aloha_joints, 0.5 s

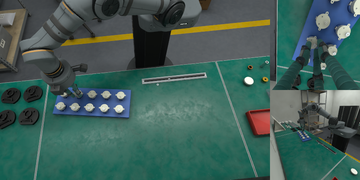R joints 1 61 51 64 -21 76 -52, 434 -422 863, 0 0 -100, 53 85 0, 20. Torso joints 695. Base. Camera 754 -163 1528, -42 0 -91, 10 99 -4
[0.022, 1.071, 0.891, 1.119, -0.375, 1.335, -0.905, 0.16, 0.695, 0.000, 0.000, 0.000]

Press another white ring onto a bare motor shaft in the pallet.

[-0.060, 1.143, 0.810, 1.210, -0.370, 1.321, -0.890, 0.16, 0.695, 0.000, 0.000, 0.000]
